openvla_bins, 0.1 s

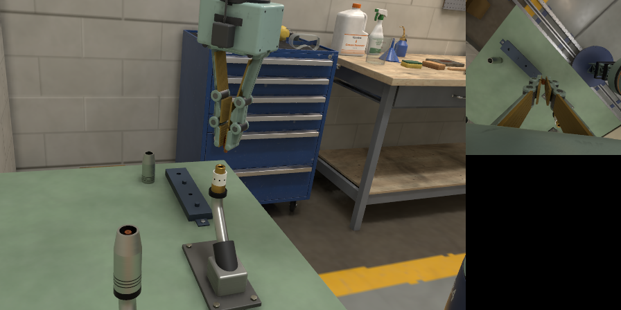R -10 -37 800, -11 90 41, 85 30 -44, 10. Camera 461, 11 -91 -39

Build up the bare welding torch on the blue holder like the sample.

127 126 108 129 114 122 0
